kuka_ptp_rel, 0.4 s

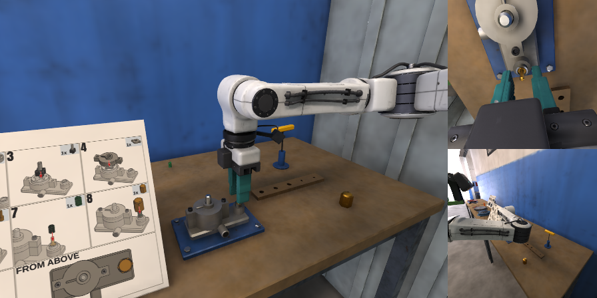R joints 27 79 -94 119 79 -92 -4, 760 198 79, -1 0 -100, 100 10 -1, 28. Torso joints 412. Base. Camera 356 364 364, 88 -29 -37, -31 -95 -2

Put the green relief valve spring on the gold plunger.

PTP_REL {A1 -0.36, A2 3.20, A3 3.74, A4 0.36, A5 4.62, A6 -1.72, A7 0.38}
